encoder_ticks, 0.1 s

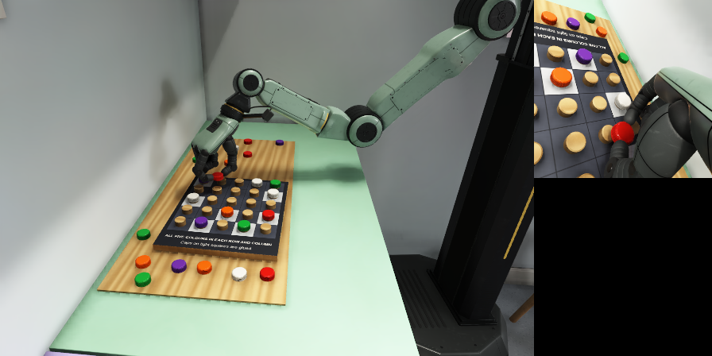R joints -4 39 79 19 -86 -28, 769 131 59, -1 0 -100, 81 59 -1, 13, tips 23 33 129, 23 78 130, 8 53 80, -13 50 71. Torso joints 539. Base. Camera 672 979 527, -4 -87 -48, -100 4 1
2002,2493,2948,2261,1065,1733,13,23,33,129,23,78,130,8,53,80,-13,50,71,539,0,0,2048

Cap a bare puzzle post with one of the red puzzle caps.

1953,2537,2863,2237,1125,1761,10,23,35,128,24,76,129,8,53,80,-13,50,71,539,0,0,2048
